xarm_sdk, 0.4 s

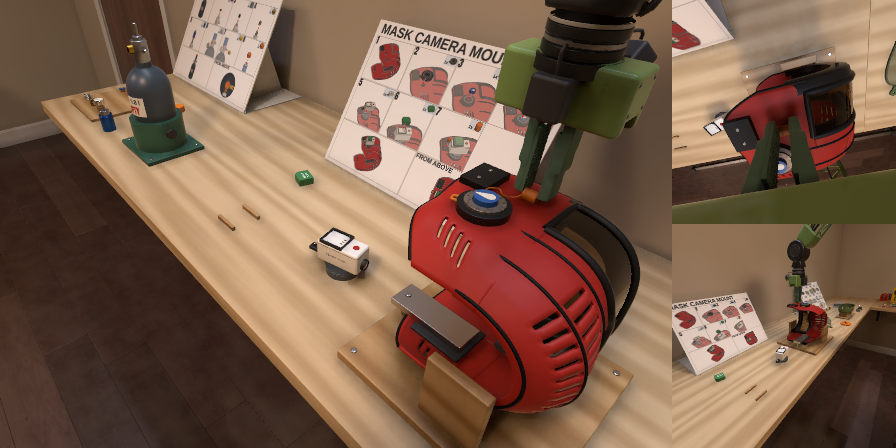R 817 -249 219, 0 1 -100, -42 -91 -1, 14. Camera 382 -217 462, 74 32 -59, 40 -92 1
arm.set_servo_cartesian([816.5, -248.8, 219.0, -179.7, 0.3, -24.6])
arm.set_gripper_position(116)

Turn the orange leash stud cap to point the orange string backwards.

arm.set_servo_cartesian([816.5, -248.6, 218.2, -179.7, 0.3, -24.6])
arm.set_gripper_position(231)
